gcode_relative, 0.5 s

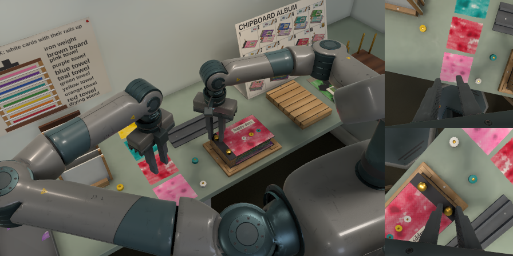R 552 102 75, -1 0 -100, 67 74 0, 26. L 440 320 168, 0 0 -100, 54 -84 0, 32. Camera -182 380 966, 66 -18 -73, -33 -94 -7

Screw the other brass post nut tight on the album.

T1 G91 G1 X-0.2 Y-0.4 Z0.1 A0.3 B-0.2 C60.8 S26.0
